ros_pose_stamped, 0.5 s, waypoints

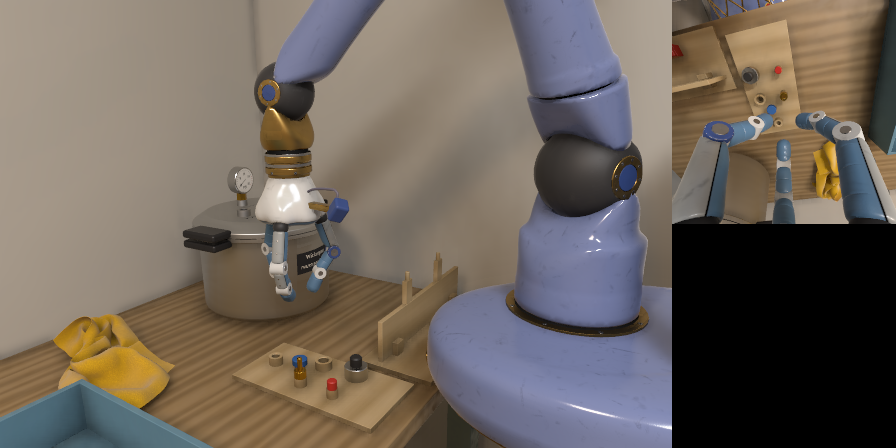R 409 57 161, -1 0 -100, 83 55 -1, 31, tips 0 -23 146, 21 12 146, -20 11 146. Base. Camera 127 661 413, 33 -91 -25, -94 -34 -3
pose: {position: {x: 0.4089, y: 0.0570, z: 0.1608}, orientation: {x: -0.472, y: -0.881, z: 0.002, w: 0.003}}
gripper: {position: 0.0309}
thumb: {thumb_x: 0.0000, thumb_y: -0.0231, thumb_z: 0.1463}
index: {index_x: 0.0208, index_y: 0.0118, index_z: 0.1464}
middle: {middle_x: -0.0205, middle_y: 0.0113, middle_z: 0.1462}
base: {forward: 0.0000, left: 0.0000, turn_left: 0.000}

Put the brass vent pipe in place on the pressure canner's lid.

pose: {position: {x: 0.4099, y: 0.0554, z: 0.0487}, orientation: {x: -0.472, y: -0.881, z: -0.001, w: 0.001}}
gripper: {position: 0.0313}
thumb: {thumb_x: 0.0000, thumb_y: -0.0221, thumb_z: 0.1463}
index: {index_x: 0.0202, index_y: 0.0122, index_z: 0.1465}
middle: {middle_x: -0.0195, middle_y: 0.0113, middle_z: 0.1461}
base: {forward: -0.0001, left: -0.0001, turn_left: 0.000}
